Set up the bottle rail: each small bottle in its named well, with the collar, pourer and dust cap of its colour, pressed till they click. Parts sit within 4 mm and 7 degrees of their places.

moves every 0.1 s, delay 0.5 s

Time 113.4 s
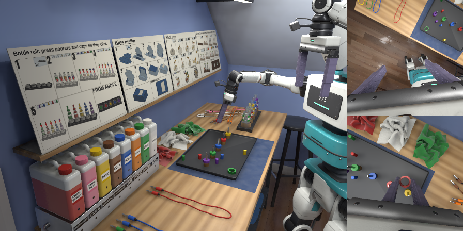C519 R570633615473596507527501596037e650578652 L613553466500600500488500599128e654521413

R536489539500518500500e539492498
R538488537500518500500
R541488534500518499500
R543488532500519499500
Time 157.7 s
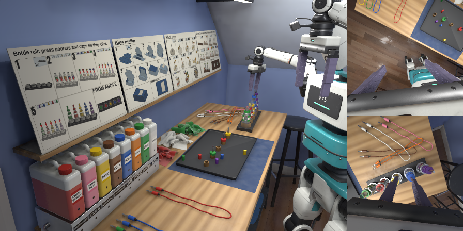C519 R632608690494600507578500562046e698560648 L613553466500600500488500599128e654521413

R471514457499485500500e484509507
R470514457499484500500
R471515457499484500500
R471516457499485500500
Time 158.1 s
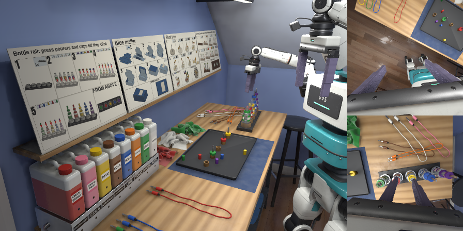C519 R619612671493600506561499580046e695561649 L613553466500600500488500599128e654521413

R471516458500485501500
R471516458500485501500
R471515457499485500500
R471517457499485500500
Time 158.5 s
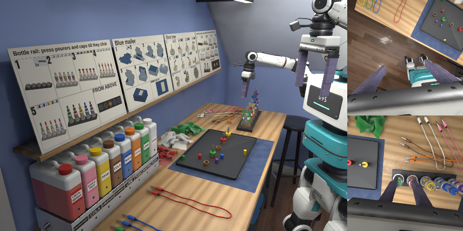C519 R606618652493600504540500592046e686564652 L613553466500600500488500599128e654521414

R472521458499485500500
R474526461500486501500
R476532465500487501500
R481535471499489501500
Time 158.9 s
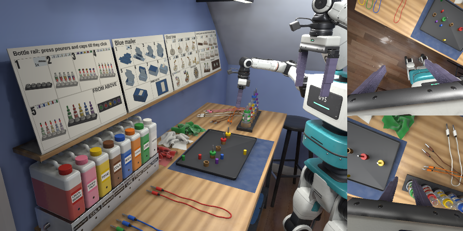C519 R595624635492600502520500598046e671569654 L613553466500600500488500599128e654521414

R486535478500492500500
R492528488500496500500
R497520495
R500511499500499501500
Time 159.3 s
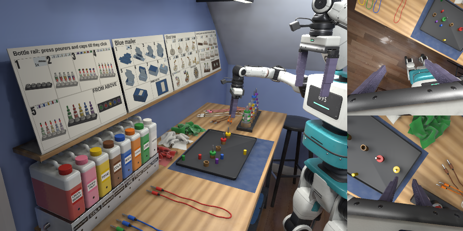C519 R582638616492600500496500600046e654577653 L613553466500600500488500599128e654521414

hold
hold
R500500500
hold
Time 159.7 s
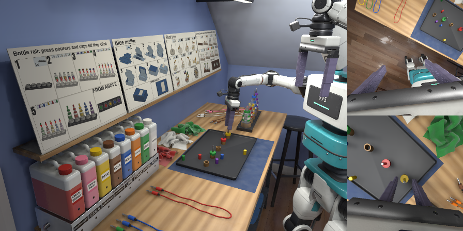C519 R579649611492600499491500600046e648582651 L613553466500600500488500599128e654521414

hold
R501505501
R502511501
R502516500
R501517499
R501516499
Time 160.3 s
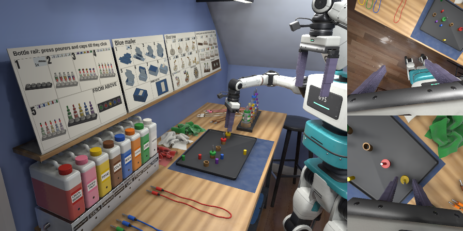C519 R579650611491600499490500600046e649582652 L613553466500600500488500599128e654521414

R501513500
hold
hold
R499500500
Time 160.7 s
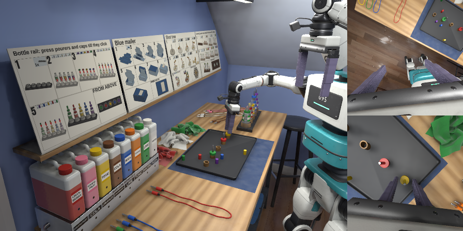C519 R580656611491600499490500600046e649583652 L613553466500600500488500599128e654521414

R500500500500500500475
R500500500
hold
hold
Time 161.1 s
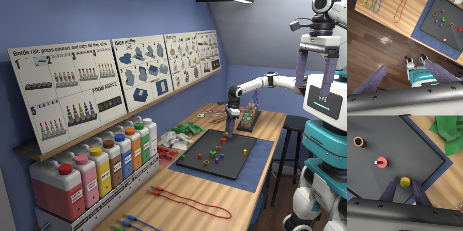C519 R580659611491600499490500600046e649583652 L613553466500600500488500599128e654521414

hold
hold
R500497500
R500491500
R501483500
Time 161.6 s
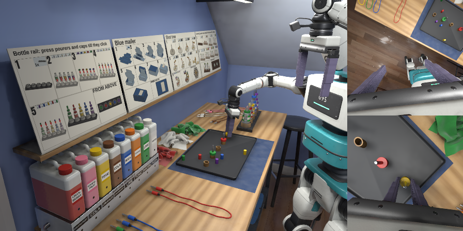C519 R580659611491600499490500600031e649583651 L613553466500600500488500599128e654521414

R502476500
R501470500
R500467500
R500472500
R500481500
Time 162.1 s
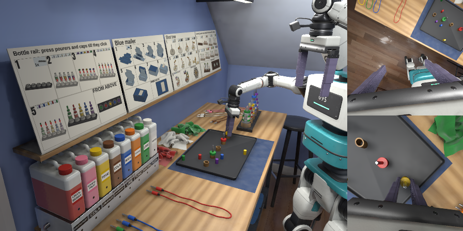C519 R580656611491600499490500600030e649582652 L613553466500600500488500599128e654521414

R499489500
R499495500
hold
hold
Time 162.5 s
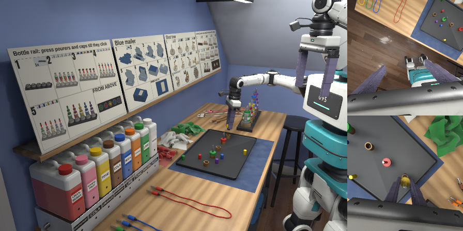C519 R581643611491600499490500600030e650581652 L613553466500600500488500599128e654521414

R501492502500501500500
R503484506500503500500
R512479517500506500500
R521478528500510500500
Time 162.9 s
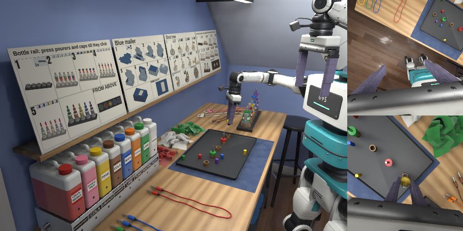C519 R580639611491600499490500600030e649581652 L613553466500600500488500599128e654521414

R526480536499513500500
R529484539499515500500e542480503
R530485540500516499500
R530484541501516499500
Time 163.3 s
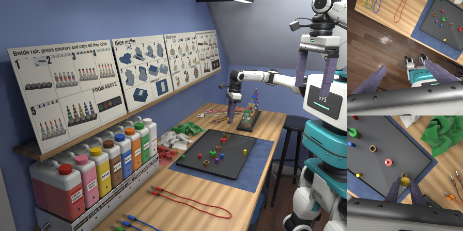C519 R583633615491600500495500600030e652578653 L613553466500600500488500599128e654521414

R530485541501515499500
R530486540500515500500
R529487541500516500500
R529487543500516500500e526496493
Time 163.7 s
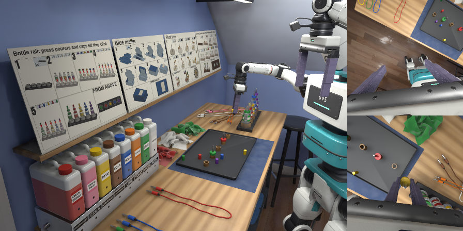C519 R593626630491600501514501599030e671569654 L613553466500600500488500599128e654521413

R529487542500516499500e523497493
R530487541501516499500
R531489542501516499500
R531494542501515500500
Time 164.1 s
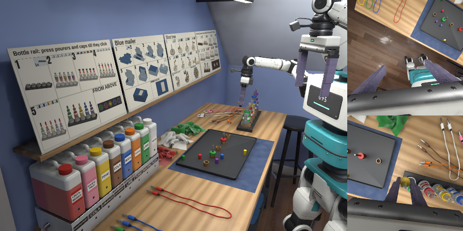C519 R608618650491600503541501591030e688563651 L613553466500600500488500599128e654521413

R528504539501514500500
R524512534501513500500
R515515521501508500500
R507515508501503499500
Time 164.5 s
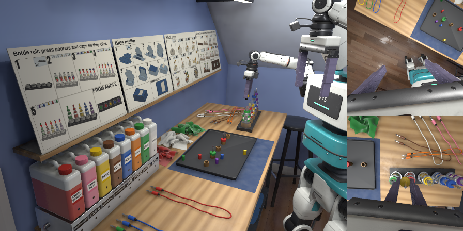C519 R620613667493600505559501580030e697561648 L613553466500600500488500599128e654521413

R502510502
R500504500500500500500
hold
hold
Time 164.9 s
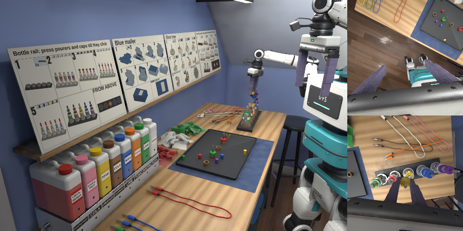C519 R631616683494600506575501567030e702561646 L613553466500600500488500599128e654521413

R500505499
R499510499
R499511500
R500510500
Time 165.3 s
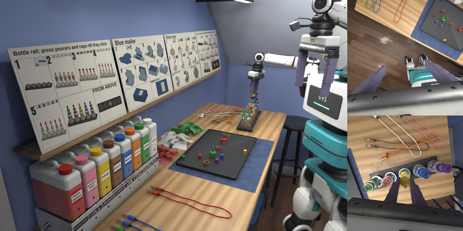C519 R632620684494600507575500566030e703561646 L613553466500600500488500599128e654521413

R500506499
R500503499
hold
hold
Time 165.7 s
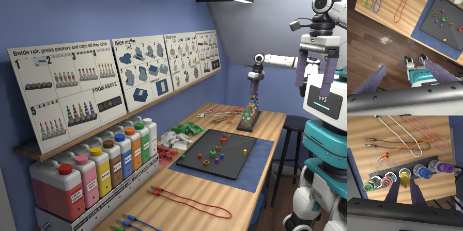C519 R632623684494600507575500566030e703562646 L613553466500600500488500599128e654521413

hold
R500505500
R500510500
R500512500
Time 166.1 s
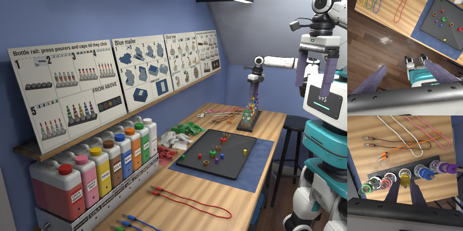C519 R632625683494600507575500566030e703562646 L613553466500600500488500599128e654521413

R499513499
R499513500
R499512500
R499508500
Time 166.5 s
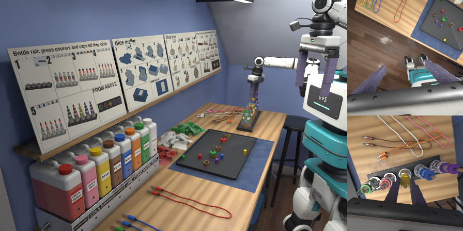C519 R632627683494600507575500566030e703562646 L613553466500600500488500599128e654521413

R499503500
R499497500
R499493500e499502501
R500493500
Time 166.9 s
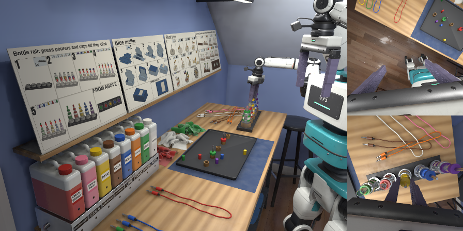C519 R632627683493599508576500565030e703562646 L613553466500600500488500599128e654521413

R500496499
hold
hold
hold
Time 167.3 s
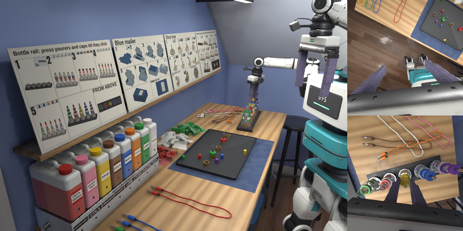C519 R632626683494600507575500566030e703563646 L613553466500600500488500599128e654521414

R500504500
R500509499500500500516
R500507499
hold
R500502500499500500500
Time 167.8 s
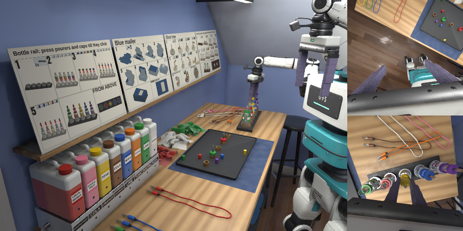C519 R632625683494600507575500566030e703563646 L613553466500600500488500599128e654521413

hold
hold
hold
hold
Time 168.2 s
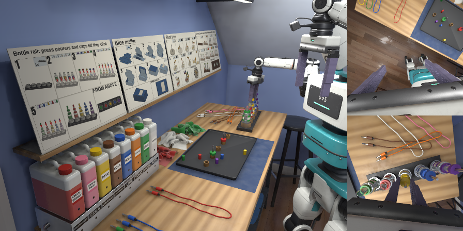C519 R632627683494600508575499566030e703563646 L613553466500600500488500599128e654521413

hold
R499492500
R499482498
R497469494500499500500
R493461488500496500500
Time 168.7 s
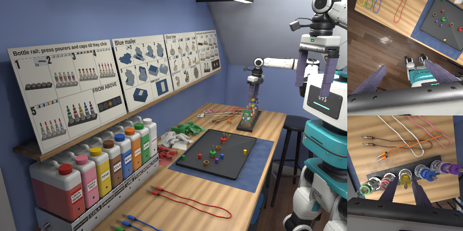C519 R632627683494600507575500566046e703563646 L613553466500600500488500599128e654521413

R484464477500492500500
R476473466500488500500
R471487459500485499500
R469500457499484499500
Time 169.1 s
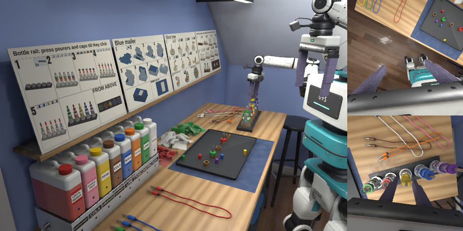C519 R631617681494600507575500567046e702561646 L613553466500600500488500599128e654521413

R469508457499484500500
R470513458499484501500e478511509
R470515458499485501500
R470516458500485500500
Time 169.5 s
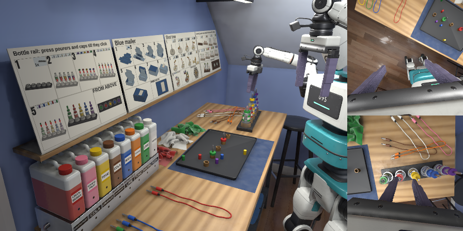C519 R622607668493600506563499578046e697559648 L613553466500600500488500599128e654521413

R470516458500485500500
R471516458499485500500
R472515457499484500500
R471515457500484501500
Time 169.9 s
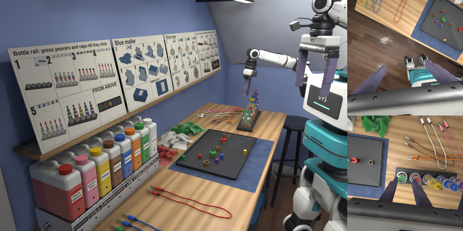C519 R608612649492600504542500591046e686563652 L613553466500600500488500599128e654521413

R470515457500485501500
R469516457499485500500
R471518458499485500500
R473521458500485501500
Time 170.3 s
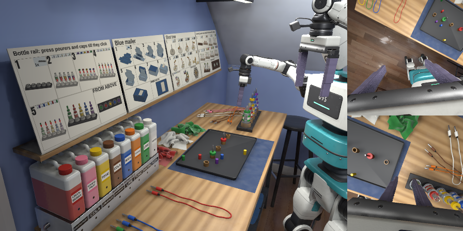C519 R595620630492600502519500598046e669569654 L613553466500600500488500599128e654521413

R474526460500486501500
R475531463500487500500
R478535470500489500500
R483536478499492501500e485513489
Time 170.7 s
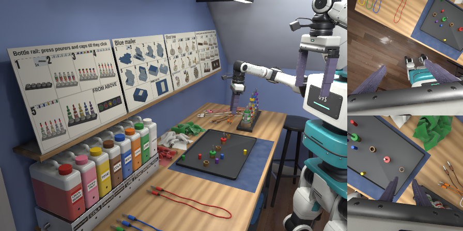C519 R582627611492600500496500600046e648580651 L613553466500600500488500599128e654521413

R491529488499495501500
R498519496
R500510499
R500503500
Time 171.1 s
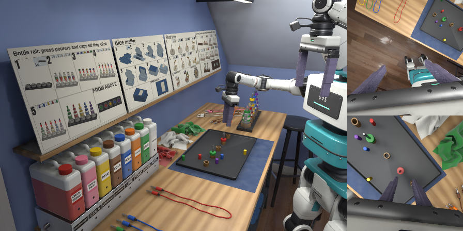C519 R571640595493600498476500597046e632590643 L613553466500600500488500599128e654521413

R500501500
hold
hold
R501504500
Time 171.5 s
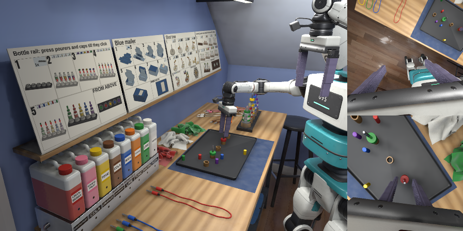C519 R569650591492600497471500596046e630593642 L613553466500600500488500599128e654521413

R502510499
R501516499
R500518499
R499516499
R500512499
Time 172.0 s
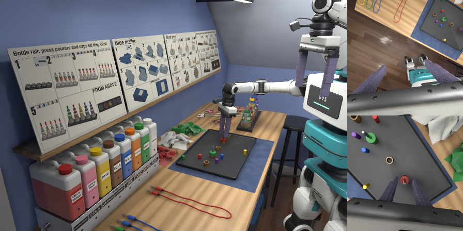C519 R569650591492600497472500596046e631593642 L613553466500600500488500599128e654521413

R500506500
hold
hold
R500500500500500500475
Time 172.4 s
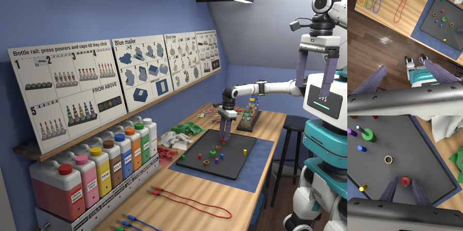C519 R569658591492600497472500596046e631595642 L613553466500600500488500599128e654521413

hold
hold
hold
hold
hold
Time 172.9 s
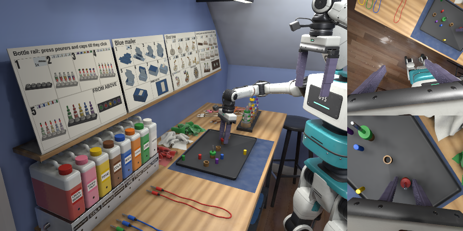C519 R569660591492600497472500596046e631596642 L613553466500600500488500599128e654521413

R500499500
R500495500
R500489500
R500481500
R500477500
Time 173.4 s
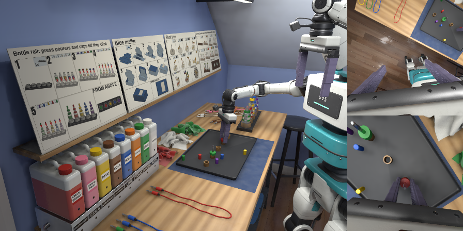C519 R569659591492600497472500596030e631596642 L613553466500600500488500599128e654521413

R500481500
R500487500
R500493500
hold
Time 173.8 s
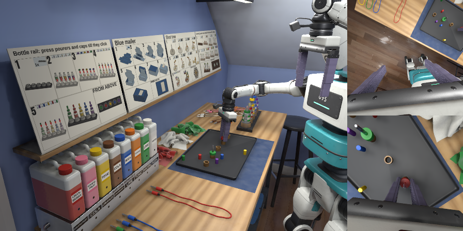C519 R569655591492600497472500596030e631595642 L613553466500600500488500599128e654521413

R500499500
hold
R500500500
hold
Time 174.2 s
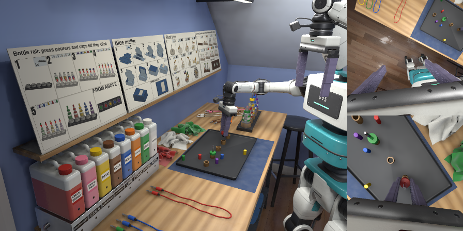C519 R569648591492600497471500596030e630593642 L613553466500600500488500599128e654521413

R501500502
R505497507500502500500
R510493513500505500500
R518487523500509500500
R524482532500512500500
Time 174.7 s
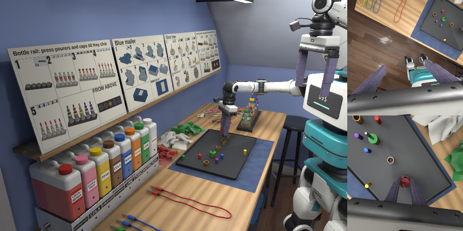C519 R569648591492600497471500596030e630593642 L613553466500600500488500599128e654521413

R527478539500513500500
R527476541500514499500
R528476541500515499500
R529478540500515499500
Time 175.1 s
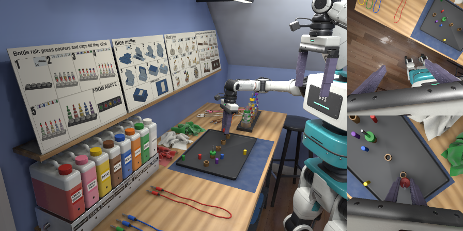C519 R575644599491600498482500598030e636589646 L613553466500600500488500599128e654521413

R529478539500514499500e546473504
R529477539500514500500e544476499
R529478540500515500500e543479496
R530479540500515499500
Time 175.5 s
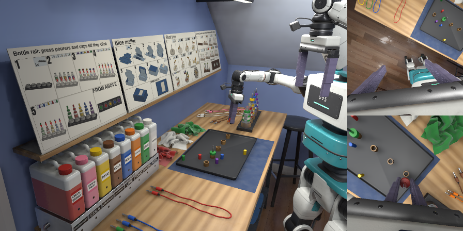C519 R586635615491600500501500600030e656576653 L613553466500600500488500599128e654521413

R531478540500514499500
R531478540501514499500
R531480540501515499500
R530484541500515499500
